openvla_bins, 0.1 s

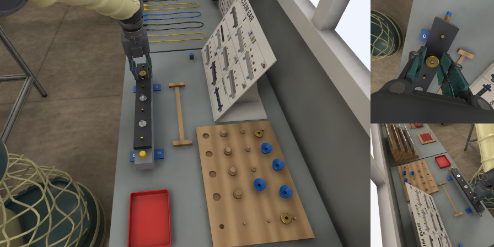R -155 -189 857, 3 60 80, 98 -16 9, 35. Camera 668, -3 -60 -80

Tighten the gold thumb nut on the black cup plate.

129 128 128 126 103 94 80
